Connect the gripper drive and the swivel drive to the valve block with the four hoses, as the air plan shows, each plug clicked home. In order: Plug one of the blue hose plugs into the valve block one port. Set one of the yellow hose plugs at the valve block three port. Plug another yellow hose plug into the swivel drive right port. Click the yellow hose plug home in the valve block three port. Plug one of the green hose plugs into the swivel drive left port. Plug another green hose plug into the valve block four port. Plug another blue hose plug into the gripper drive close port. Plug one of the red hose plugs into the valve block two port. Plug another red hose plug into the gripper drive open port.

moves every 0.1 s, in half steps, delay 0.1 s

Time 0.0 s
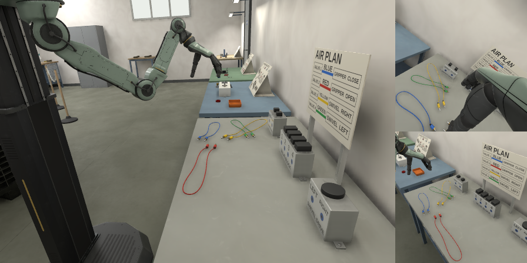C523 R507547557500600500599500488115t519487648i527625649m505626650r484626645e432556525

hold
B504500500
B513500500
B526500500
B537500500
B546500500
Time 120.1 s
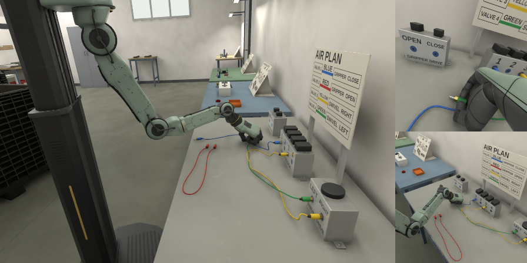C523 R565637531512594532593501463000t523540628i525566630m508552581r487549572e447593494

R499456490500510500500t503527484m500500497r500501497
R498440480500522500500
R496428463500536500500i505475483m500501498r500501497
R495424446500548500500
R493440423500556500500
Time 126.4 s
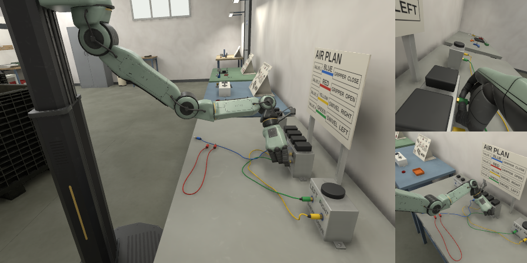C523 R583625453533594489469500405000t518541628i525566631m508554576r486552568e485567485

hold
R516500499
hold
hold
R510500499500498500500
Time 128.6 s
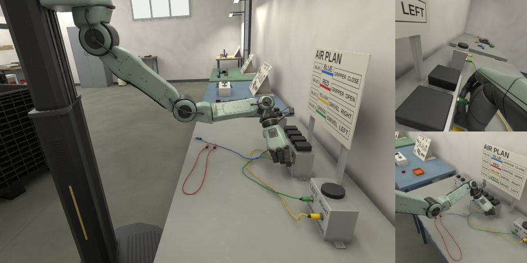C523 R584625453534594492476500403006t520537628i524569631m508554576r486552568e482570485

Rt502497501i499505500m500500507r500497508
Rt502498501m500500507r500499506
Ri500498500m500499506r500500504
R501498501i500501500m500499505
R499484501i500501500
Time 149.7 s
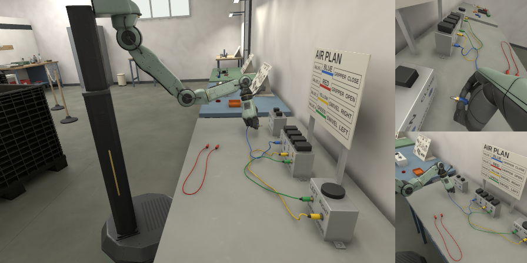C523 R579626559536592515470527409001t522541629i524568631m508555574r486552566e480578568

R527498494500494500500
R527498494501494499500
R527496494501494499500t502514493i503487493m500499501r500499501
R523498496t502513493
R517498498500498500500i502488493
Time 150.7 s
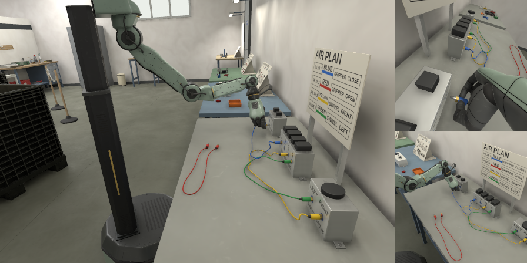C523 R589625557535592518475527407000t523541629i525568631m508554575r486551567e487572567

hold
hold
R503496500
R507494502
R508494500
R506498500
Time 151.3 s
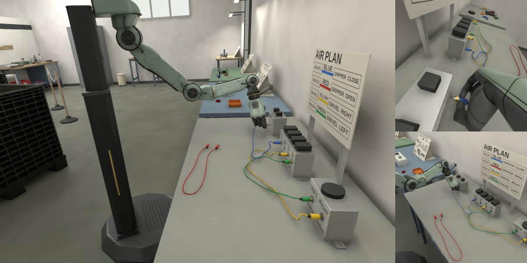C523 R590624557535592518475527407000t523541629i525568631m508554575r486551567e488571567

R504500499
R507500499
R509500498
R510500499
R507500499500500497500
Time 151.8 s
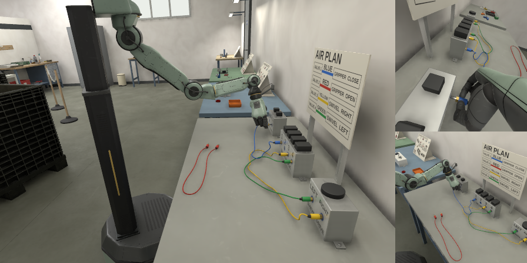C523 R592625557535592518475527407000t523541629i525568631m508554575r486551567e490569567

R507498499499498496500
R507500499497496494500
R510500499499496493500t503515492i503486492
R510500499500498494500t503518490i503483490
R510500499499498496500t504520489i501480487
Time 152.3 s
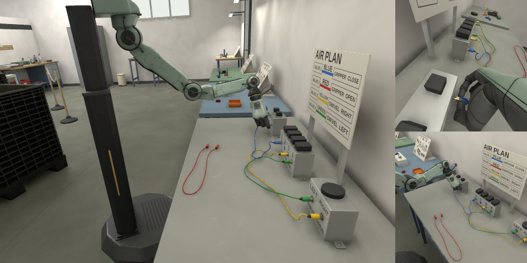C523 R593625556538591518478528406000t522542628i532568631m508554575r486551567e489570567

R510498505t506522487i498478485
Rt507524485i503476483
Rt508526484i506475482
R503500497
hold
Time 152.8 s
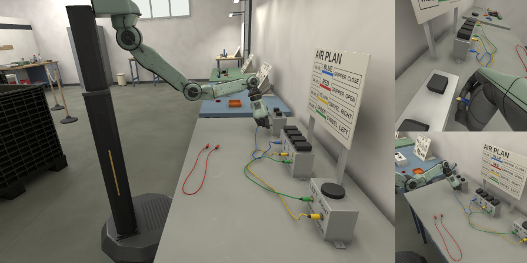C523 R594625557539590518479528406000t520542628i524568631m508554575r486551567e489570567

hold
R507500499500504500500
R511500498501508501500
R513500496500510503500
R513500496500508503500
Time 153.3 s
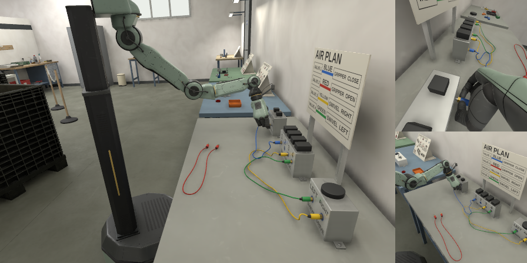C523 R595625557539590517476528407000t520542628i524568631m508554575r486551567e490569568

R513500496500508503500
R514500495501508501500
R517500495
R520500495500502500500
R520498495500502500500t507525485
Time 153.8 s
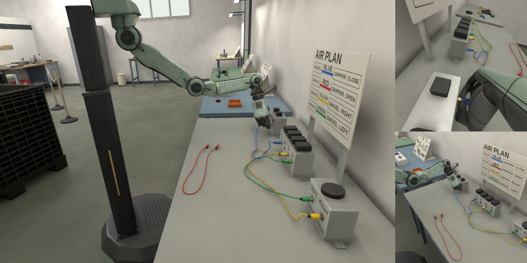C523 R596625557539591515470528409000t519543628i524568631m508554575r486551567e494564568

R520498495
hold
R519500497
hold
R514498498
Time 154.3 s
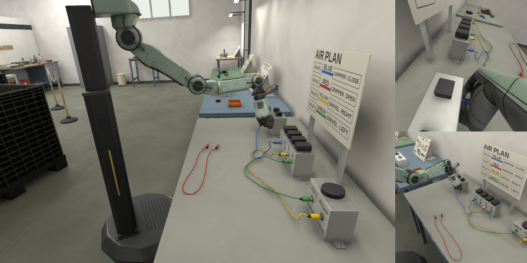C523 R597625556539591515470527409000t517543628i524568631m508554575r486551567e496562568

hold
hold
R508498500
R503498500
R499498501500496500500
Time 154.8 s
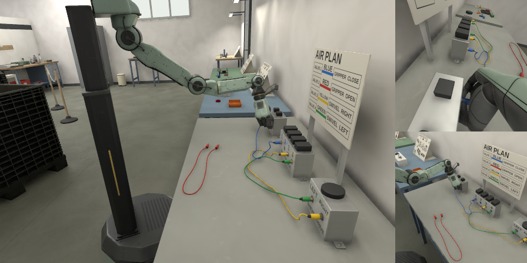C523 R597625556539591515470528409000t517543628i524568631m508554575r486551567e496562568

R493498501500494500500
R493498501500496500500
hold
hold
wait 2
R499500501t504513493i503486492
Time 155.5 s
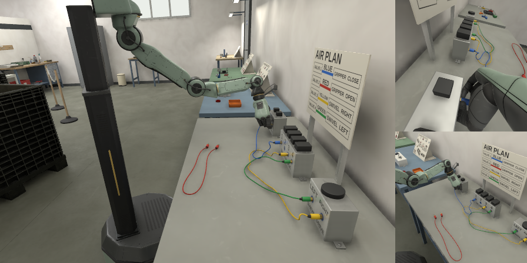C523 R597625556539591516473528408000t519543628i525568631m508554575r486551567e493565568

R501500501t499500500i500499500
R503498500t499499500i499500500
Ri498501500
Rt500499500i499500499
R500500500t501499500i499501499
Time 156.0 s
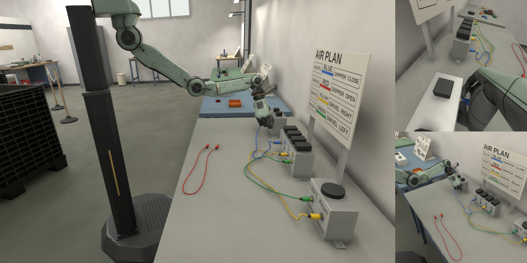C523 R597625556539591516473528408002t518541628i525570632m508554575r486551567e494564568

Rt501495500i499505499m500500501r500500501
Rt503491500i499509499m500499506r500498506
Rt503494500i499507499m500498509r500497508
Rt502498501i499503500m500498509r500497508
Rt503500501i500499500m500500507r500499506
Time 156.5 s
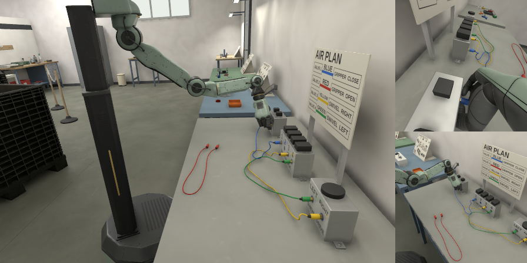C523 R597625556539591516473528408012t520534628i523578630m508552583r486549574e494565568

Rm500501505r500500504
R501498499t503498500i500501500
R500486500t503497500
R496472501500498500500
R483464502497488500500
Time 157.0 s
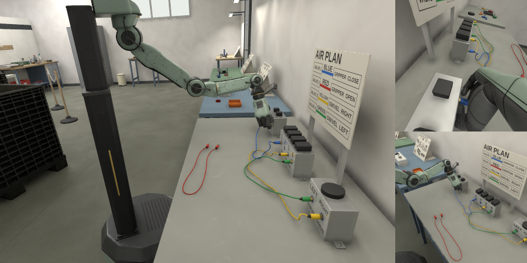C523 R596623556539591516473528408013t522533628i523579631m508553589r486548579e493565568

R467466502496480501500t502499501
R456474499496472501500t500501500
R451480493496462501500t499501500
R445484490496458501500
R439490477494454500500t499501500
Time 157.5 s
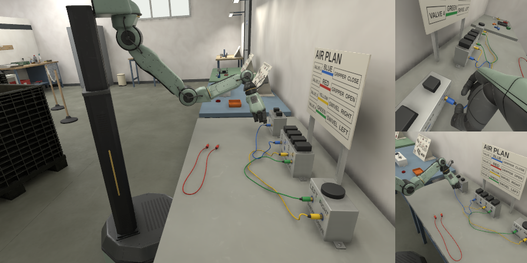C523 R586615556534592522498524403014t523533629i523579631m508553589r486548579e482576566

R433498458494446500500
R428502446493442498500
R425504443493440495500
R427504442493440495500
R430504442495442497500
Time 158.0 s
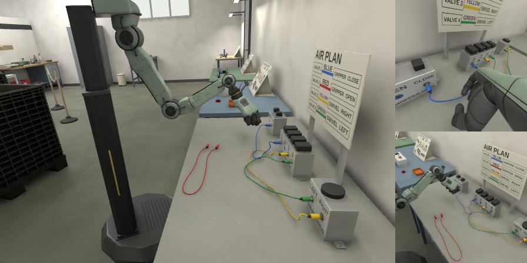C523 R566615544521593530548517414013t523533629i523579631m508553589r486548579e459591557

R432504445496444496500
R432506445496444496500
R434506444497446494500
R434506444497446494500
R434510447497444494500
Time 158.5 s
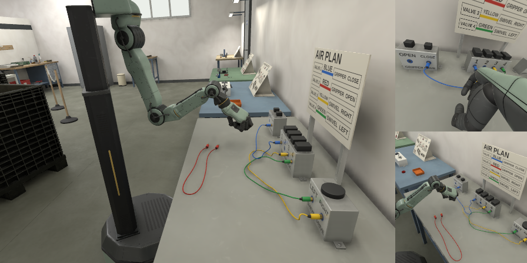C523 R547616529508593534586510451013t523533629i523579631m508553589r486548579e442597550

R436516447499444493500
R436522447499444493500
R438530448499442493500
R439534450500442494500
R447532456502448496500
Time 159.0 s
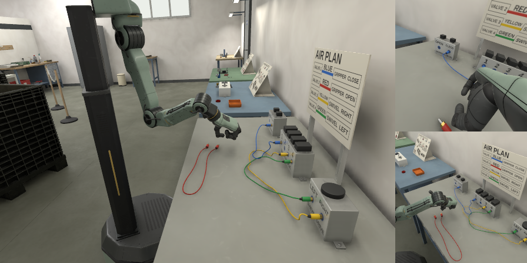C523 R529622515497594534600502503013t523533629i523579631m508553589r486548579e437597542

R455528465500458497500
R473518479499474499500
R491506492500490500500
hold
hold
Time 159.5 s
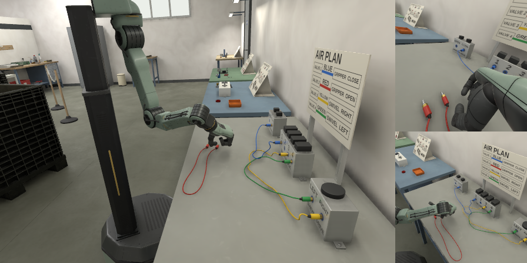C523 R520627508491594533596499529013t523533629i523579631m508553589r486548579e439595535

hold
R497508511t500499500i500501500
R493516525499500501500t500498500i500502500
R488522538
R486526542
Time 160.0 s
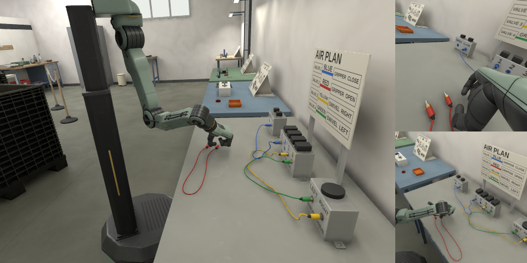C523 R519629512490594532596500529015t523532629i523580631m508553589r486548579e438596537

R488530535
R493530522
R497528511501500501500
R500522503
R500514503
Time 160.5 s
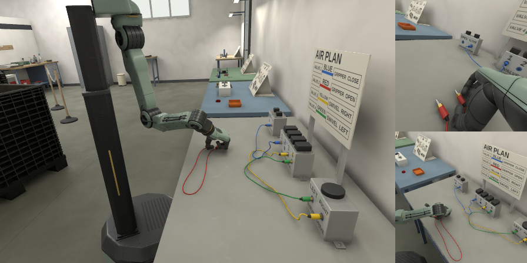C523 R517637518489594533596501529016t522532629i523581631m508553589r486548579e433598544

hold
R499502501
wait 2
Rt500503500i500497500
R498500504t500505500i500495500
hold
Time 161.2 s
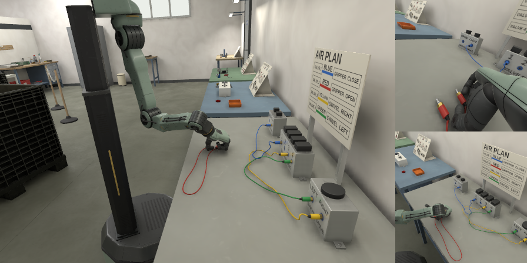C523 R517638518490594533596501529015t523532629i523580630m508553589r486548579e433598544

Ri501495500
Ri501495500
Rt500502500i501495500
Rt500498500i499500500
Rt500507497i501493496m500500499r500500499
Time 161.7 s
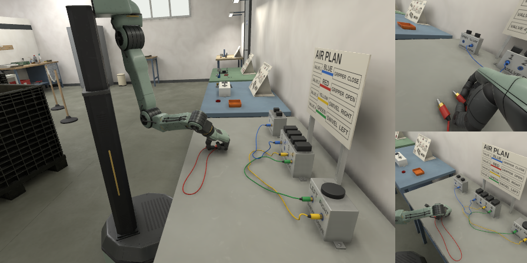C523 R517638519489594533596501529007t523537629i524573631m508553589r486548579e433598544

Rt501513494i502487493m500500496r500500496
Rt501511495i502489495
Rt501509497i501491497m500500496r500500496
Rt501510497i502490496m500500496r500500497
Rt501511496i502489495m500500496r500500497
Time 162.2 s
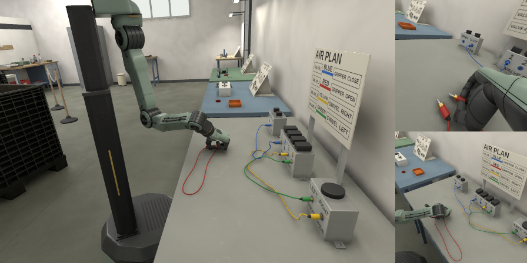C523 R517638519489594533596501529000t522541627i525568629m508553585r486548575e433598544

Rt502513494i503486493m500500496r500501497
R500500500t502517492i503483490m500500496r500501497
R500490500t503520490i503481488m500500496r500501497
R503478500500502500500t504523487i501479485r500501497
R510464493500516500500t504522487m500501498r500501498
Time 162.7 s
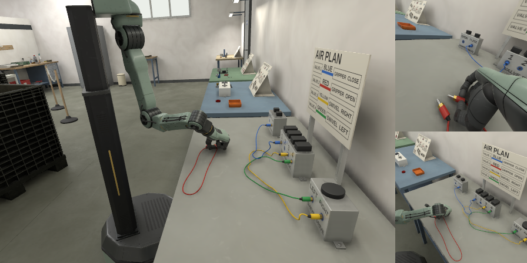C523 R517637519490594533596501529000t522542628i526568630m508553578r486549570e433598544

R519456485500532500500r500502499
R528450478500550500500t505523487i505478485m500501499r500502499
R538446471500564500500t505524486i505477484
R546450467499570499500
R550460466497572500500
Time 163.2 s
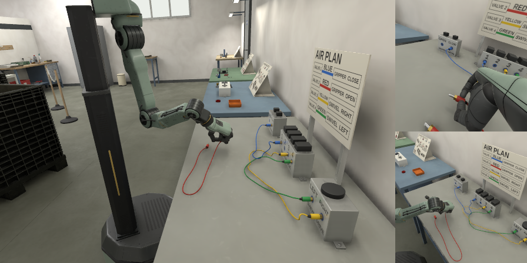C523 R524624514502594535600501492000t522542628i524568630m508554576r486552567e431599546

R550472466497570500500
R552482465499570499500
R556492463499568499500
R557500462499566499500
R559504461497566500500
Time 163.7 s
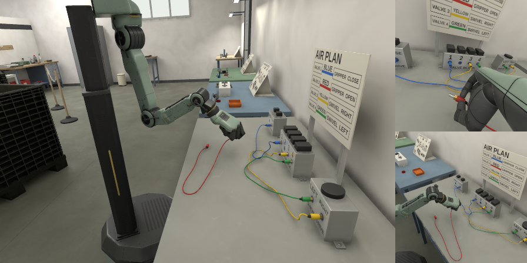C523 R539617504522594526573501432000t522542628i524568630m508554576r486552567e434599548

R559508461497566500500
R562510461497566500500
R563514460497566500500
R565514461497564500500
R564518467497554500500
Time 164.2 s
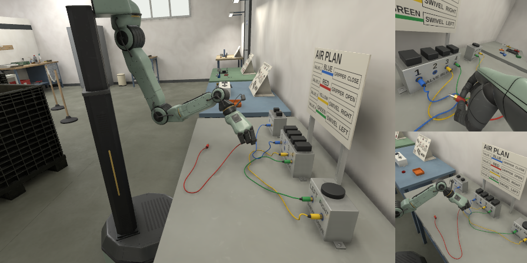C523 R556620492533594508520501402000t522542628i524568630m508554576r486552567e450594546

R564522475497540503500
R556522485499522501500
R544520490499510501500
R524514494
R507504499
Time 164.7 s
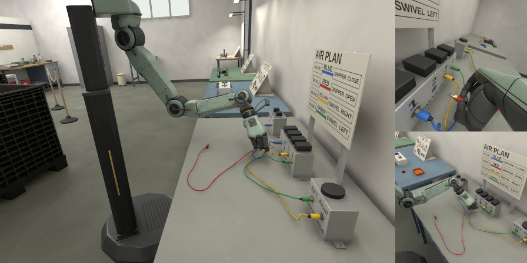C523 R572625485533594496488500401000t522542628i524568630m508554576r486552567e470584543

hold
hold
hold
hold
hold
R510498499
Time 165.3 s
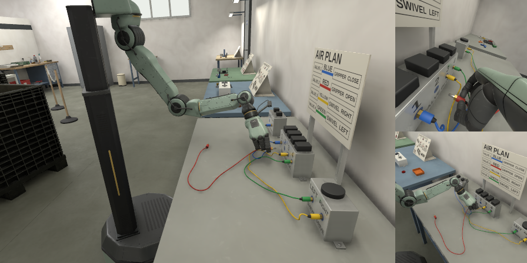C523 R573626485533594495487500401000t522542628i524568630m508554576r486552567e471583543

R520496498501500504500
R524496500501500507500
R524498500503500506500
R518498500
R511498498
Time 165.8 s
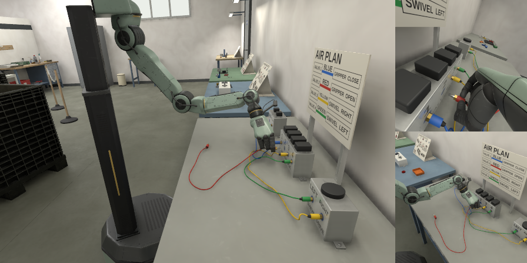C523 R578626485529596497487501401000t522542628i524568630m508554576r486552567e478578541

R506498500
hold
R500500500
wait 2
Rt506524486i505477483
hold
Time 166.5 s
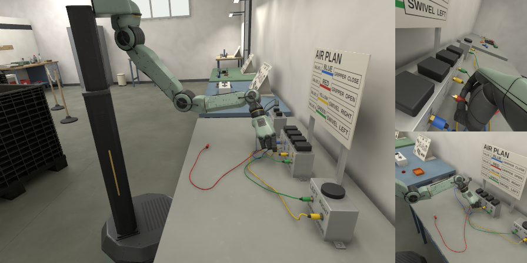C523 R579625484530595497487501401000t522542628i524568630m508554576r486552567e479577541

hold
hold
R506500500
R510500499
R510498499
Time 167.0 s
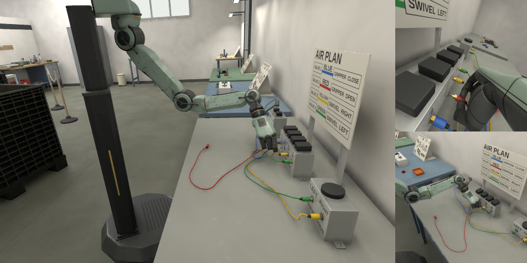C523 R580625484530595497487501401000t523542628i525568630m508554576r486552567e480577541

R508498500
R508500500
R507500499
R507500499
R509498498
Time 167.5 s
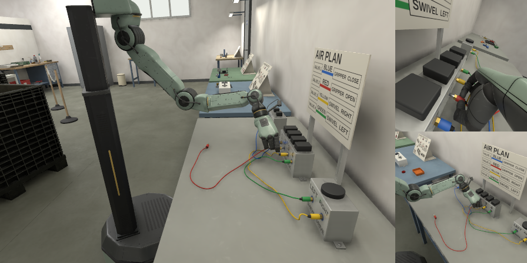C523 R582626484529596497487501401000t523542628i525568630m508554576r486552567e482575540

R510496499
R511496501499498501500
R513496499
R514496501
hold
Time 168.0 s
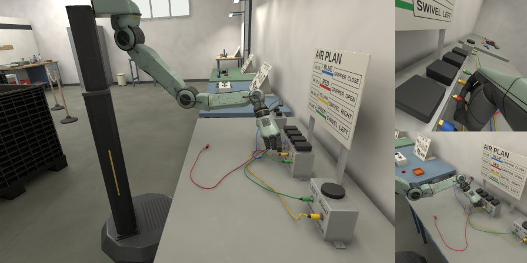C523 R584626484528596497488500401000t522542628i525568630m508554576r486552567e484573540

hold
hold
R510498502500502500500
R513498502499506499500
R514496501500508497500
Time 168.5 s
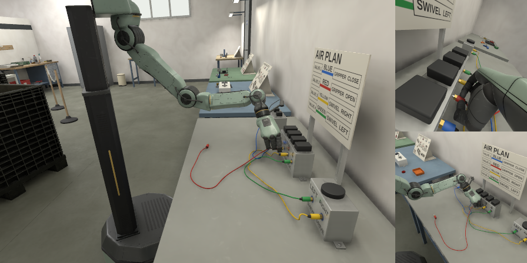C523 R584626484528596496486500401000t522542628i525568630m508554576r486552567e485572540

R517498501500508500500
R517498501500506500500
R518496500500506500500t507523487i505477483
R520496501500506500500t505523486i505477484
R521498500499504499500
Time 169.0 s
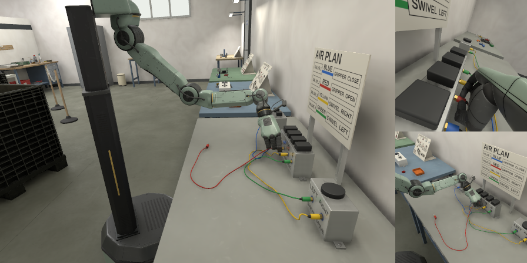C523 R585625484528596494479500402000t520542628i525568630m508554576r486552567e488569540

R520500498
R518498500
R517498498
hold
R518498500
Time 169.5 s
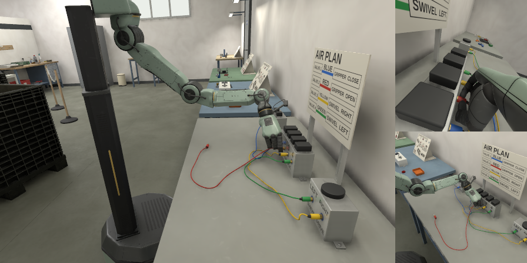C523 R586625484528596493478500402000t519543627i524568631m508554576r486552567e490567540

hold
hold
R511498501
R506498500500496500500
R500500500500490500500
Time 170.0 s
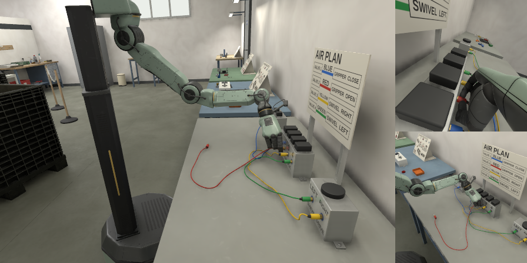C523 R586625484529596494479500402000t519543627i524568631m508554576r486552567e490567540

R494500500500486500500
hold
R496500501501498501500
hold
hold
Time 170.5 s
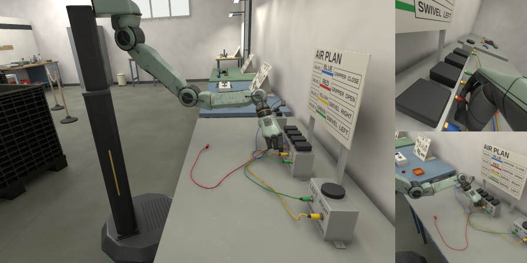C523 R586625484529596496486500401000t521542628i524568631m508554576r486552567e486570540

hold
R499500501t502513494i503487493
R501500501t500501500i500499500
Rt500499500i499500500
Ri499501500
Rt500499499i499500499
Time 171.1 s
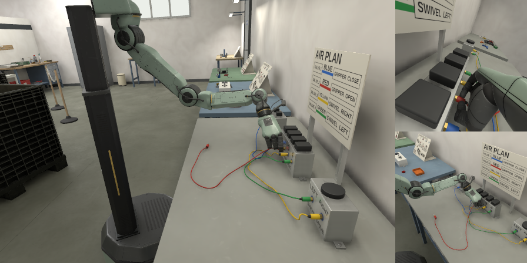C523 R586625484529596496485500401002t521541628i524570631m508554576r486552567e487570540

Ri500501499
Rt500495500i499505499m500500501r500500501
Rt501492501i499508499m500499506r500498505
Rt501494501i499507500m500498509r500499506
Rt502498501i500503500m500498509r500499506
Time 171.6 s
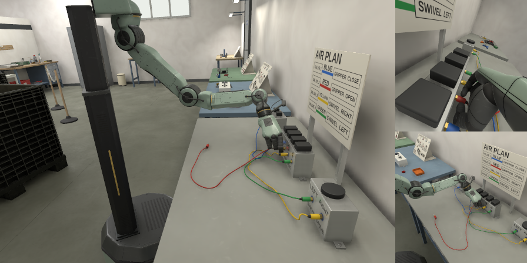C523 R586625484529596496485500401010t521536628i523577630m508553580r486551571e487570540

R501500501t501499501m499500507r500499506
Rt501499501i500499500r500498505
R503500503r500498504
R501500501m500500501
R499492501t501496500i500501500m500500501
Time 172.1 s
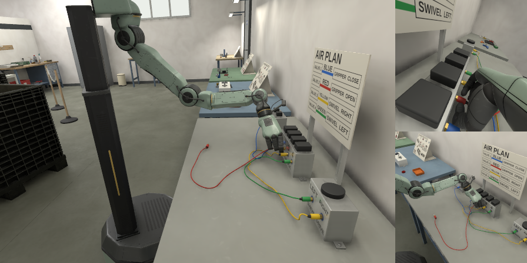C523 R586625484529596496486501401010t522536629i523578630m508552588r487548579e487570540

R496476501t501495500
R484466501499494499500t500498500
R469466501499486499500t500501500
R454470503500480500500t499502500
R447476507501474499500
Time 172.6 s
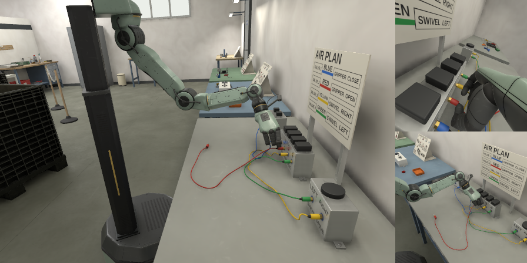C523 R581618484530595498493500400014t523533629i523579630m508552589r487548579e482575540

R440484511500472497500
R433490515500470497500
R424496520500464497500
R416500526502460496500
R409504530502458496500
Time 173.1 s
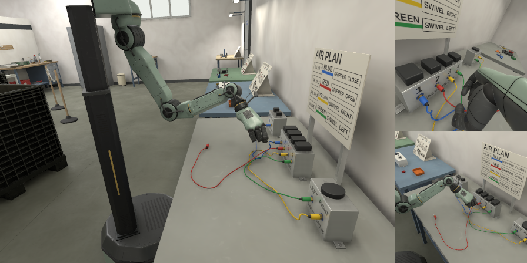C523 R563615489532595507523500403013t522533629i523579630m508552589r487548579e461589543

R397506535502454496500
R389508538503450497500
R387508539504448496500
R387512539504448496500
R387518539506446497500
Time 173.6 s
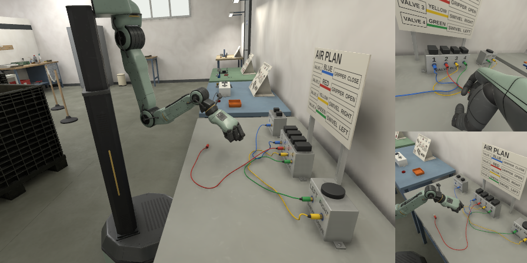C523 R534616500529593522563499423013t522533629i523579630m508552589r487548579e432599550

R392528538506446497500
R397538535506448497500
R410542532504452499500
R431536524506462500500
R452526516504474502500
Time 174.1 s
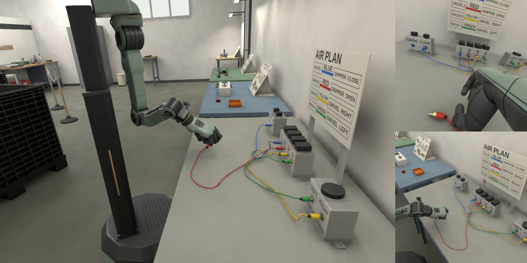C523 R506624510517592536591498460013t522533629i523579630m508552589r487548579e415601560

R477514507
hold
hold
hold
hold
